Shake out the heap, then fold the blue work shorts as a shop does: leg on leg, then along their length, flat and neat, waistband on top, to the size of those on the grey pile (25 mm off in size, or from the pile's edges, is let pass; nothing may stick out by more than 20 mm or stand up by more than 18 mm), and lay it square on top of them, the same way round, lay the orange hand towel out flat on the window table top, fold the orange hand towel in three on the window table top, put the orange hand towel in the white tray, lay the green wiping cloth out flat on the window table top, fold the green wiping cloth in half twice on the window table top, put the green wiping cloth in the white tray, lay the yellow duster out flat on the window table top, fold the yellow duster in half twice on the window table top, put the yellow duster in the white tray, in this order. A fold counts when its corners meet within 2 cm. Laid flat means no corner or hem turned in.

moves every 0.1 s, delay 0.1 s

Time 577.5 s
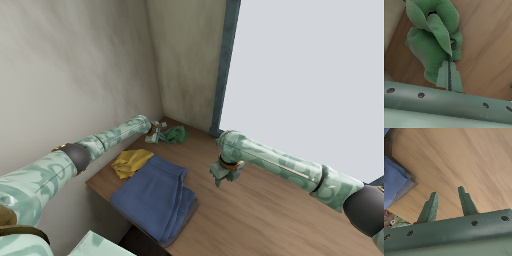C541 R532630318499600501587501550040e589572275 L461650394536585538491544411003e417582309 E520542

hold
hold
L500499499
hold
hold
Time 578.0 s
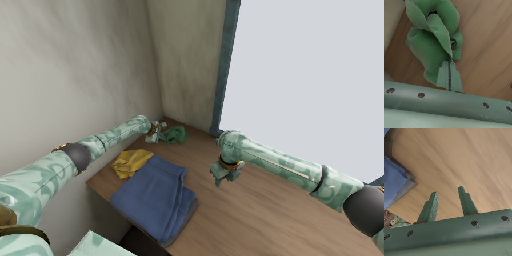C541 R532630318499600501587501550040e589572275 L461650394536585538491544411002e417582309 E520542

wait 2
L501494499
L501488499
L501482499
L502477498
L502474498
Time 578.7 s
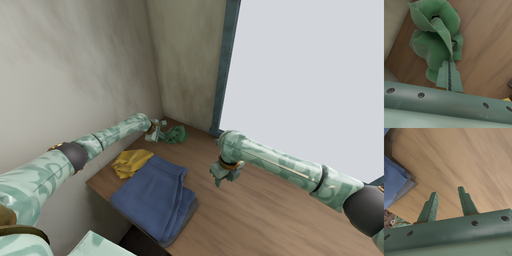C541 R532630318499600501587501550040e589572275 L461646394536585538491544411002e415580309 E520542

L502473498500500500500
L506469497502501501500
L509464496504502503500
L512462496506502505500
L513462496507503506500
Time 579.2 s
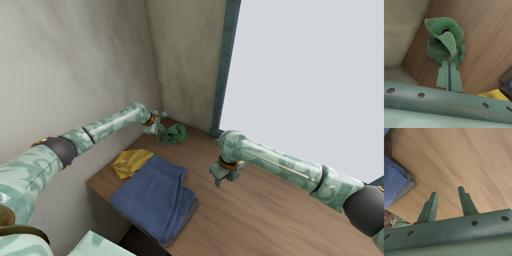C541 R532630318499600501587501550040e589572275 L464630393535585541489547412002e409574309 E520542

L514460496507503506500e496485506
L516459495507503505500
L516458494507503505500
L516459491506503505500
L519463489506502503500
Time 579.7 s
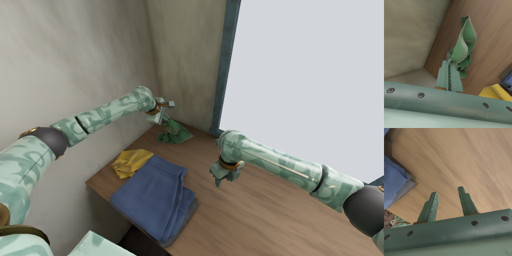C541 R532630318499600501587501550040e589572275 L472609390528582550479556420002e406567311 E520542

L524467487506501501500
L527470485505501499500
L528470483505502498500
L527470481505502498500
L527470480505501498500
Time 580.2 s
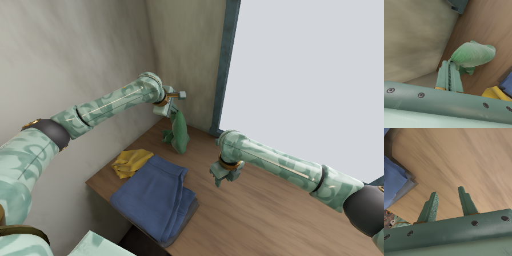C541 R532630318499600501587501550040e589572275 L484591383528577558476564427002e409563315 E520542

L527471482505501498500
L527472484505501499500
L521477486504501499500
L514484489
L507491494
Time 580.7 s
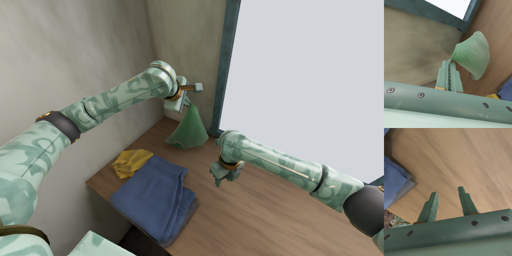C541 R532630318499600501587501550040e589572275 L498576375531570564477571433002e416561319 E520542

hold
L500500500501500500500
hold
hold
L500499499
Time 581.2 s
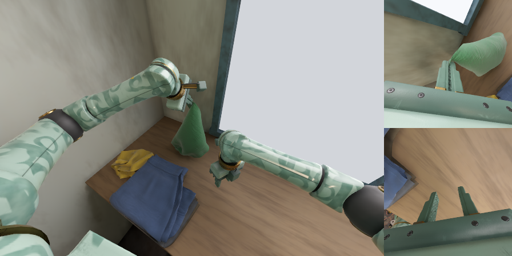C541 R532630318499600501587501550040e589572275 L500574373532570565477572434002e417560320 E520542

hold
hold
hold
hold
hold
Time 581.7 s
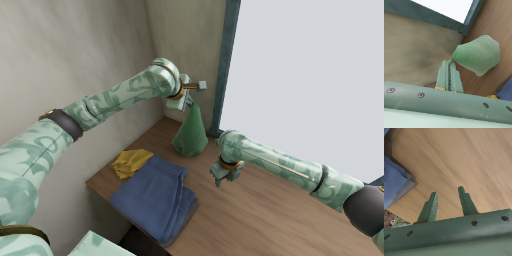C541 R532630318499600501587501550040e589572275 L500574373532570565477572434002e417560320 E520542

hold
hold
hold
hold
hold
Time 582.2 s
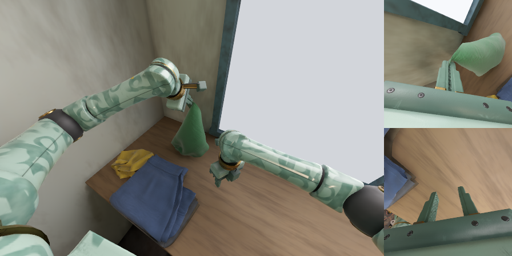C541 R532630318499600501587501550040e589572275 L500574373532570565477572434002e417560320 E520542

hold
hold
hold
R500499500
R500495500e500493500 L499496498e498495499
